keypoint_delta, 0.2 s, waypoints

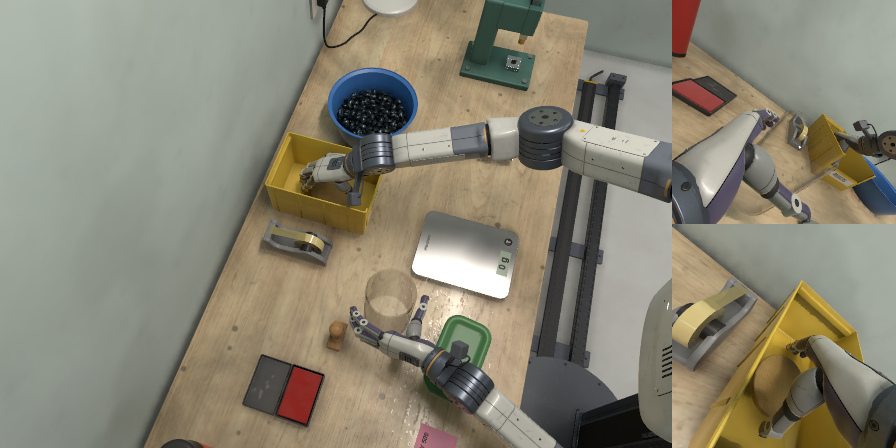R -40 1147 645, 0 100 0, -95 0 32, 96, tips 15 -19 119, 21 111 122, 4 113 122, -13 114 118, -27 107 100. L 82 1076 350, -16 26 95, 99 0 16, 96, tips 15 26 115, 21 -120 115, 4 -120 117, -12 -121 113, -28 -117 92. Camera 1185, -2 90 44, 100 2 0

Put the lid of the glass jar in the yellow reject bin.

R500485500496499501505500498t500500500i500504497m500500500r500499501l499504497 L499496488496501499505499501t500500500i500499500m500500500r500500500l500501500
